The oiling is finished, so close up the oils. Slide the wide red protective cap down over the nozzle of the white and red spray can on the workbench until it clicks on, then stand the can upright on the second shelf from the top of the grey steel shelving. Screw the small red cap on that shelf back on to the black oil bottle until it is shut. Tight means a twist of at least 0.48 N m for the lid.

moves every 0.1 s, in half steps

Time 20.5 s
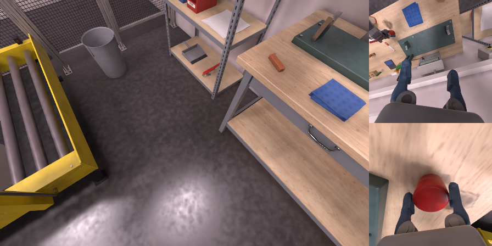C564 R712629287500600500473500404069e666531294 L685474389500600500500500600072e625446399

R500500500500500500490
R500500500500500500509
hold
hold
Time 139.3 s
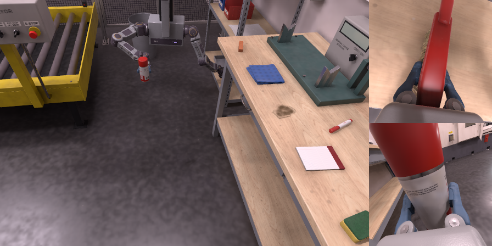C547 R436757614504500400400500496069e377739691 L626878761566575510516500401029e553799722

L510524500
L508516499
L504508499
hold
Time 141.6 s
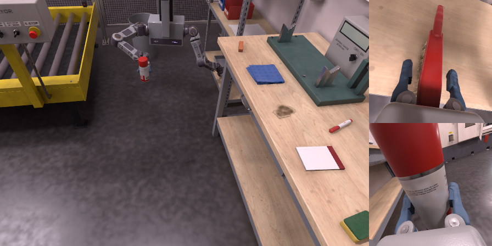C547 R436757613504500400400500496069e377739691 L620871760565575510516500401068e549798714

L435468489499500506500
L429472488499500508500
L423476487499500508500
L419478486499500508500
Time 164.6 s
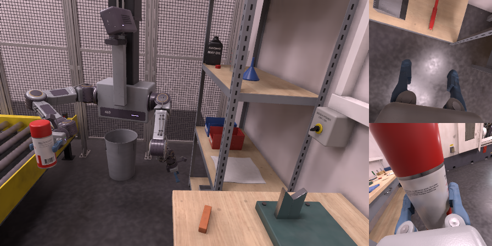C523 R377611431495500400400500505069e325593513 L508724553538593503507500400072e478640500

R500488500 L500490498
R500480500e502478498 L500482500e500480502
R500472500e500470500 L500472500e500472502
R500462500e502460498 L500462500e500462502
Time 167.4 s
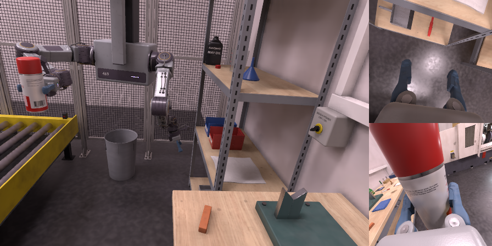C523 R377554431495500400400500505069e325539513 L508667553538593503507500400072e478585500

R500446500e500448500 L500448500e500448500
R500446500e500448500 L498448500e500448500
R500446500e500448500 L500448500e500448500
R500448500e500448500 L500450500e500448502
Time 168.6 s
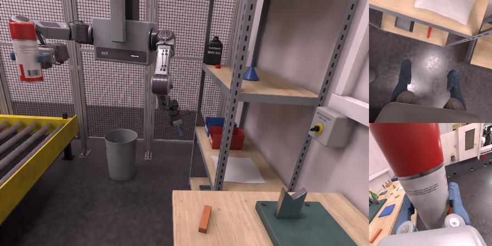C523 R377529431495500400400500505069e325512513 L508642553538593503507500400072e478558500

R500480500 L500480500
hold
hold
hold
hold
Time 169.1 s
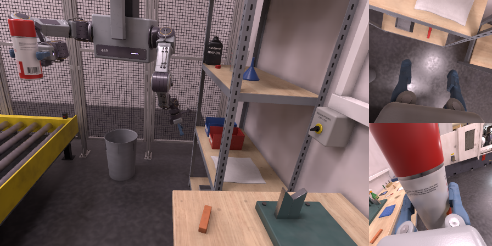C523 R377527431495500400400500505069e325510513 L508641553538593503507500400072e478556500

hold
B500500502
B498500507
B496500513
B495499520
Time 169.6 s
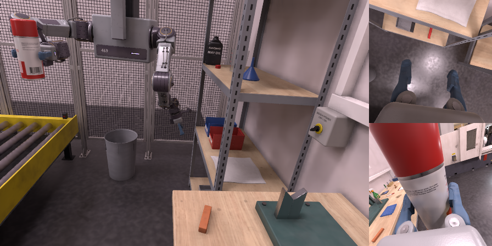C523 R380527430497500400400500503069e326510512 L509640555538593504509500400072e479556502

B494499527
B492499533
B490499539
B488499544
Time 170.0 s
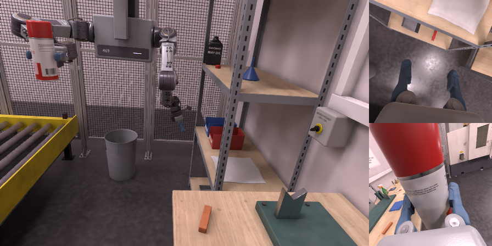C523 R393527430507500400400500493069e332510506 L509640567537593507519500402072e485556511

B487499550
B486499555
B485498560
B484498564
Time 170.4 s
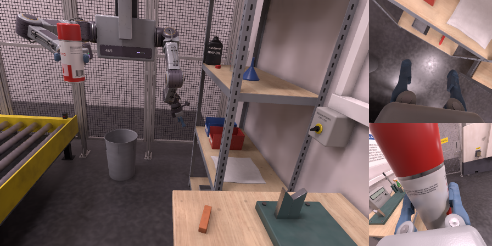C523 R416527433523500403403500477069e343510498 L508640587536593513534500406072e493556528

B483498568
B482498572
B481497576
B481497578
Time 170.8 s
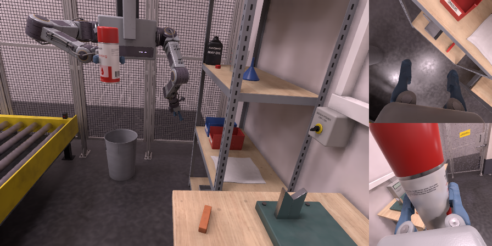C523 R444527442543500410410500457069e359510490 L501640612532593520554500416072e499556551

B480497581
B479497583
B479497584
B479497585
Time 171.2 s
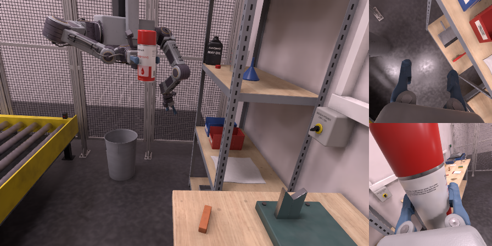C523 R473527459564500423423500436069e379510485 L487640638526593528573500431072e500556579

B479497585
B479497585
B479497585
B479497584
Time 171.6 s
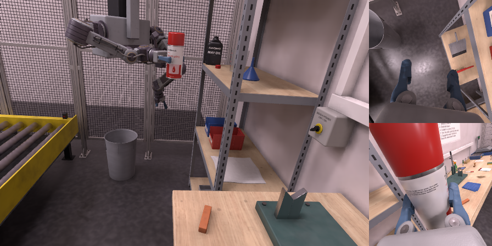C523 R498527485581500442442500419069e401510485 L465640661518593533588500452072e493556607

B479497582
B480497580
B481498578
B481498575
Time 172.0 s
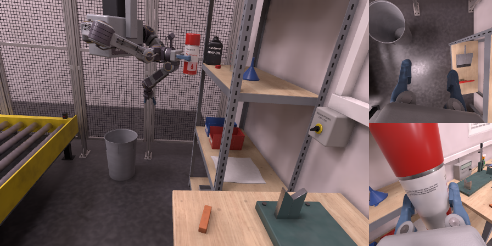C523 R515527514593500463463500407069e420510490 L441640677509593537597500475072e481556631

B482498571
B483498567
B484498563
B485498558
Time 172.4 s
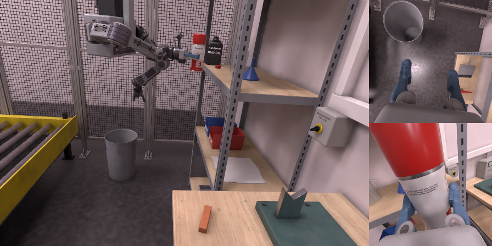C523 R523527541599500483483500401069e435510499 L417640685502593538600500495072e466556649

B487498553
B488499548
B489499543
B491499537
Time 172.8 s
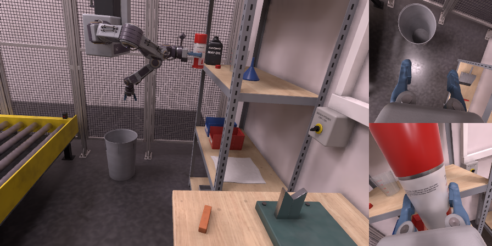C523 R526527561600500498498500400069e445510506 L399640688496593538599500510072e453556660

B493499531
B494499525
B495500519
B497500512
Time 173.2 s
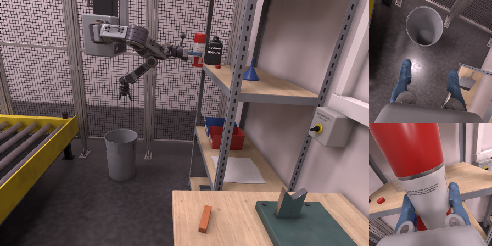C523 R526527572600500506506500400069e450510511 L390640689493593537598500518072e445556664

hold
hold
hold
hold
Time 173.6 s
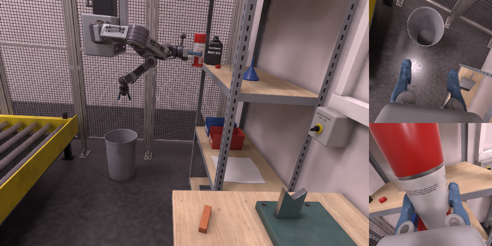C523 R526527573600500507507500400069e450510511 L389640689493593537598500519072e445556665

R510498499
R522498498
R536500497
R549502496
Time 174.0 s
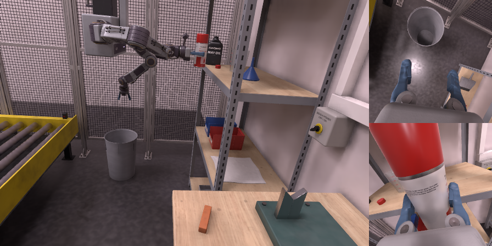C523 R530527573600500507507500400069e451510512 L389640689493593537598500519072e445556665

R552504499
R554502499
R554502499
R554504499
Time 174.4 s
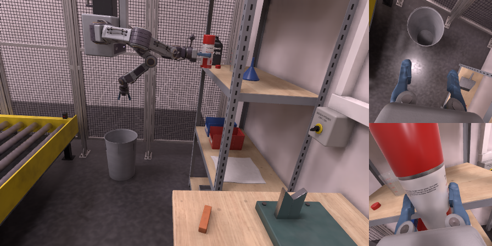C523 R539528572600500507507500400069e453512515 L389640689493593537598500519072e445556665

R552506499
R552506499e514516525
R552506501
R552506503
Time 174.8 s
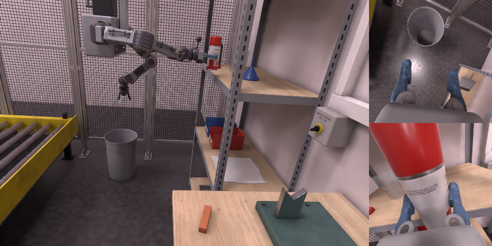C523 R548529573600500507507500400069e455514520 L389640689493593537598500519072e445556665

R552504503
R552504503
R552508503
R552512503
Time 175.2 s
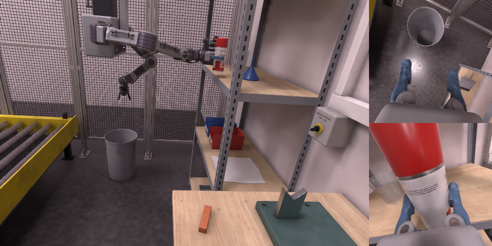C523 R557530573600500507507500400069e458516526 L389640689493593537598500519072e445556665

R550516502
R548518502
R544520502
R538520501
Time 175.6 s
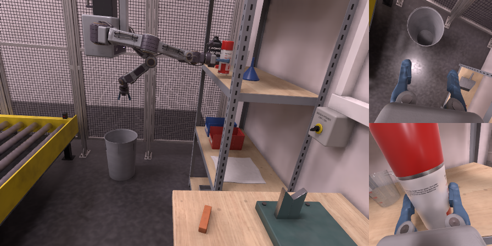C523 R565533573600500507507500400068e460518535 L389640689493593537598500519072e445556665

R530518501
R522512500
R514508499
hold
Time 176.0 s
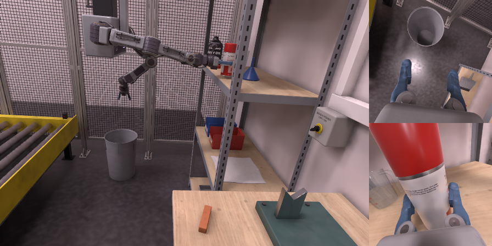C523 R569536573600500507507500400069e461521542 L389640689493593537598500519072e445556665

hold
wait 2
R500504500
R500508500
R500512500
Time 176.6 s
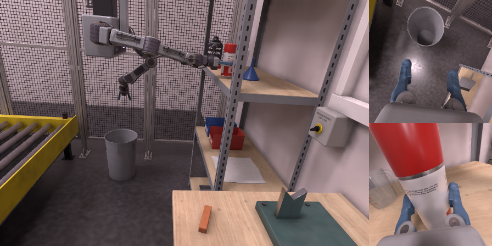C523 R569536573600500507507500400069e461522543 L389640689493593537598500519072e445556665

R500514500
R500514500
R500512500
R500510500
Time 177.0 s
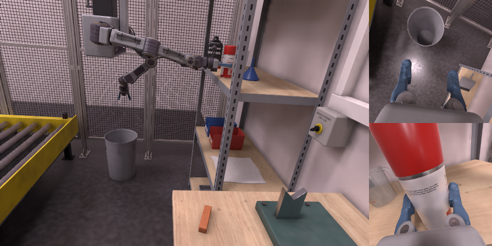C523 R569539573600500507507500400069e460523544 L389640689493593537598500519072e445556665

R500508500
hold
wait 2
R500504500500500500514
hold
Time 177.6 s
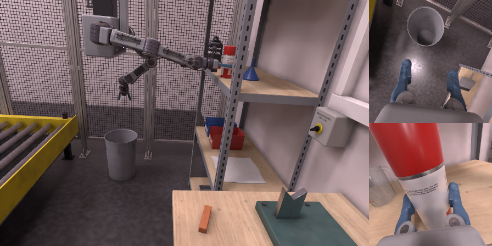C523 R569539573600500507507500400069e460523544 L389640689493593537598500519072e445556665

hold
hold
hold
hold
R496500500
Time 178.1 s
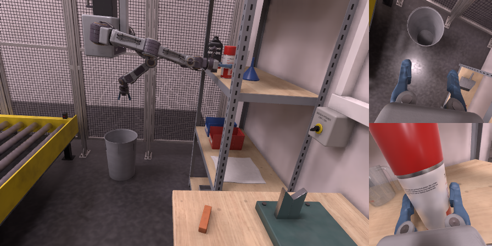C523 R569540573600500507507500400072e460524544 L389640689493593537598500519072e445556665

R490498499
R480498498
R468496497
R456494498e489490439
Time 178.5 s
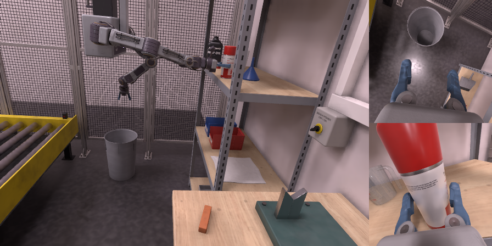C523 R566539573600500507507500400072e460522539 L389640689493593537598500519072e445556665

R446494497
R440494497
R440494497
R448496497
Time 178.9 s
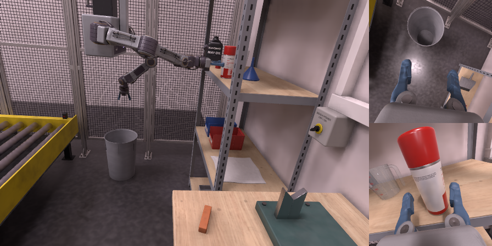C523 R556538573600500507507500400072e458520529 L389640689493593537598500519072e445556665

R460496497
R476500498
hold
hold
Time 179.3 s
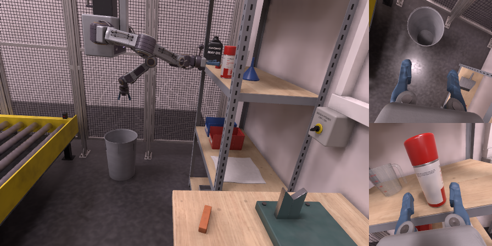C523 R551538572600500507507500400072e457519524 L389640689493593537598500519072e445556665

hold
hold
R474500496499500508489
R446500493499500516500
R427500490498500522500e469488437
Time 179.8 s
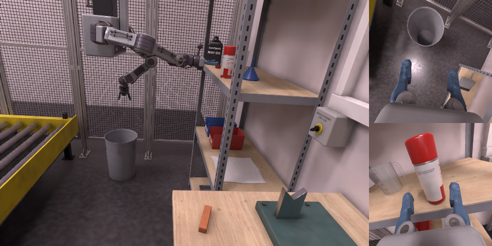C523 R548538572600504507507500400072e455518521 L389640689493593537598500519072e445556665

R425502489498500522500
R447502491499500516500
hold
hold
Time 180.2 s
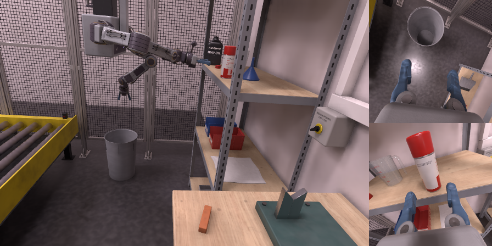C523 R538538570599513507507500400061e451517513 L389640689493593537598500519072e445556665

hold
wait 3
R498500504500498500500
R497498516498490500500
R491494537496478502500e502480500
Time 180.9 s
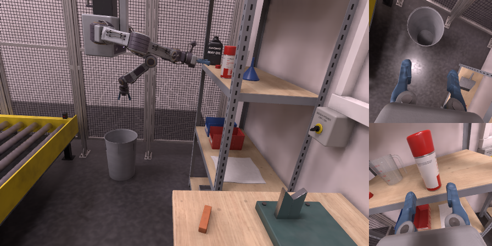C523 R537538571599514508508500400061e451517513 L389640689493593537598500519072e445556665

R480494565490464503500e506460505
R464500585485450509500e505440508
R448514594478438518500e503422510
R428532584471432530500e497406510
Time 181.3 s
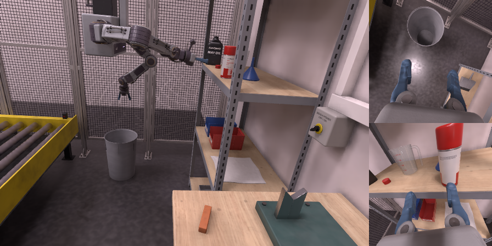C523 R533538584593519531533493406061e452508514 L389640689493593537598500519072e445555665

R411556554462432543500e487392511
R395572509455442558500e475380512
R386584450448458572500e461374513
R381578389443478583500e447372513
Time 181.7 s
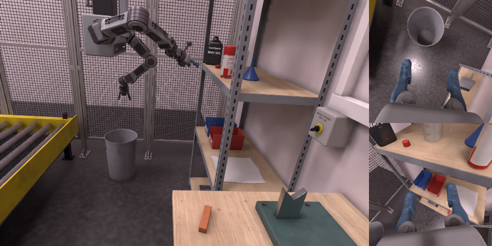C523 R516549588568552552566488426061e449490516 L389640689493593537598500519072e445556665

R378562339440500589500e435376514
R373536304444522589500e424384515
R367508294449542584500e418396515
R367482302457554577500e416410515
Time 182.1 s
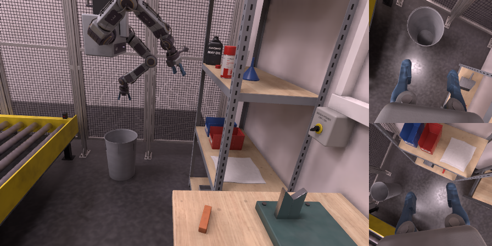C523 R496556560535590527565497424061e437471517 L389640689493593537598500519072e445556665

R371466326464560567500
R382460359473558556500e430444516
R401462397480552544500
R428470431487538531500
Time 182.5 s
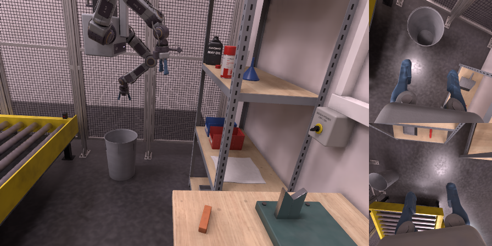C523 R476551534508600504538500408061e424460518 L389640689493593537598500519072e445556665

R457482462492524519500
R479492482
hold
hold
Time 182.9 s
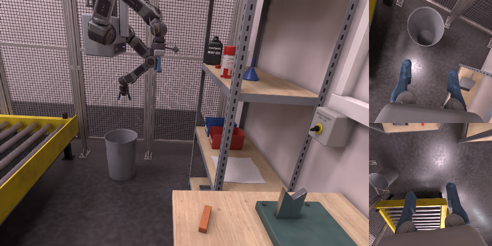C523 R471548529500600500528500404061e421459519 L389640689493593537598500519072e445556665

hold
hold
R500490500e500488504 L500490500e500490500
R500474500e500470504 L500474500e500474500
R500454500e498454504 L500454500e500456500
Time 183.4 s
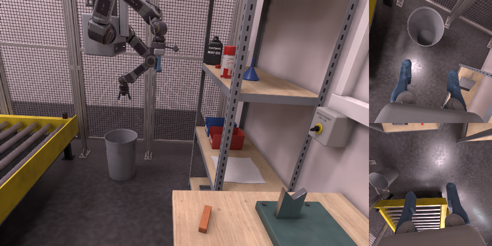C523 R471547529500600500528500404061e421457519 L389639689493593537598500519072e445554665

R500442500e496444502 L500442500e502446500
R500436500e496442502 L500438500e504442500
R502442500e498444500 L500442500e502444500
R502456500e504450498 L500456500e496450500
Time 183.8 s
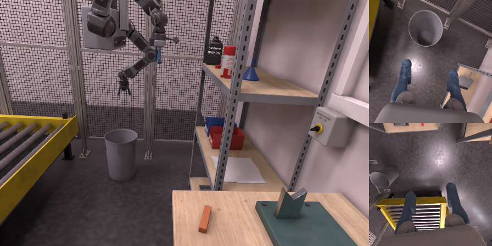C523 R471537529500600500528500404061e420448519 L389629689493593537598500519072e445545665

R500476500 L500474500
hold
hold
hold
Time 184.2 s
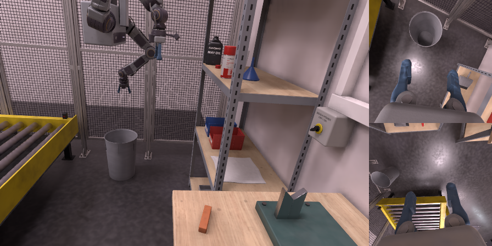C523 R471534529500600500528500404061e421444519 L389626689493593537598500519072e445541665

hold
L500500500 B500500501
B503501506
B508503516
B513505528
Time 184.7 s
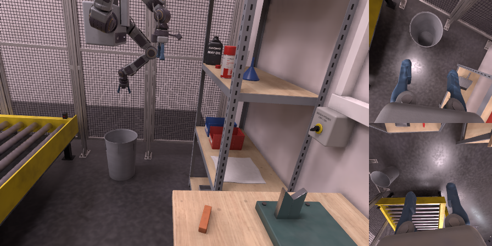C523 R475534533500600500531500405061e424444521 L388626689492593537598500522072e445541667

B518507538
B523509548
B527510556
B529512564
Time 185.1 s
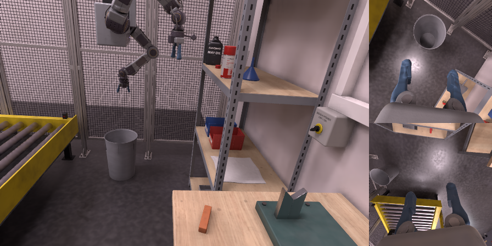C523 R495534551500600500545500411061e445444530 L386626693486593535593500536072e445541678

B532513570
R500500502 B534515575
B536515578
B537516579
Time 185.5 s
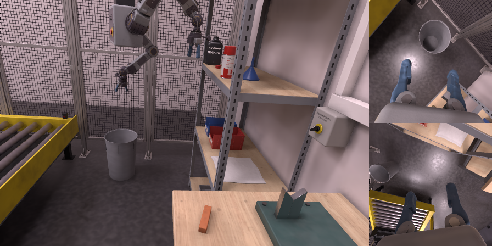C523 R519534584499600500564500424061e474444552 L380626697479593531582500557072e442541695

B536515579
B535515577
B534514574
B532514569
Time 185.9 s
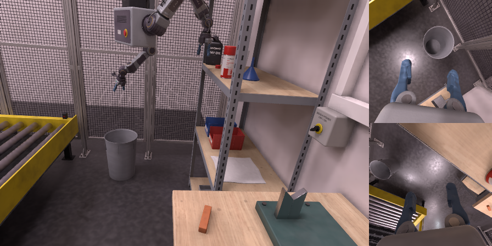C523 R535534622500600500580500440061e499444581 L374626700472593526567500574072e434541713

B529512563
B526510556
B522508547
B517507537
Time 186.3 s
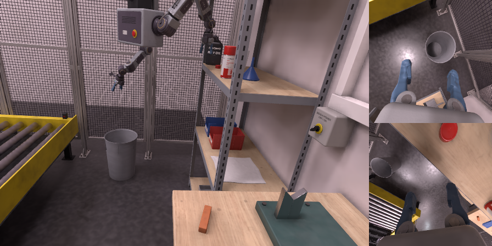C523 R541534650500600499589500454061e512444605 L369626702468593521555500584072e426541724

B512505527
B507503516
hold
hold
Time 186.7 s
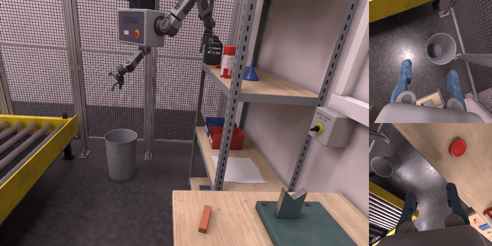C523 R541534657500600499590500457061e516444613 L368626702467593519551500586072e423541728

hold
hold
hold
R512502501500498500500
R528504504500496500500
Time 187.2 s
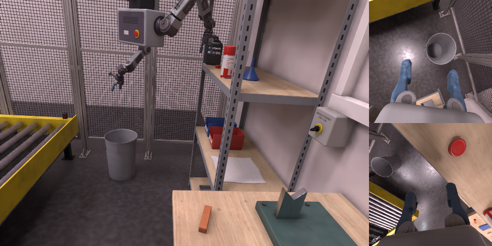C523 R541534657500600500590500457061e516444613 L368626702467593519551500586072e423541728

R547512508500492500500
R561518509500490500500
R567524510500488498500
R570528508500486498500
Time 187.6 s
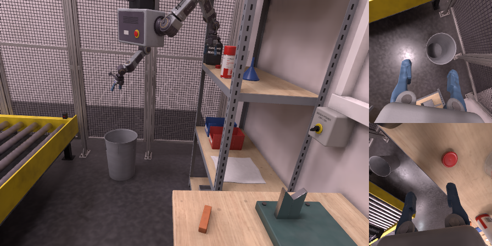C523 R550536658499600499593500462061e519447618 L368626702468593519551500586072e423541728

R566532508500486498500
R562534505502488500500
R556538505502490498500
R546540504502492498500
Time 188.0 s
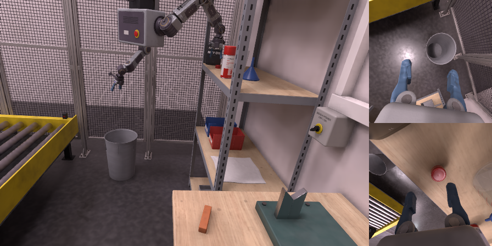C523 R561542659499600500595501469061e524452623 L368626702468593519551500586072e423541728

R536536503500492498500
R524530502
R514518501
hold
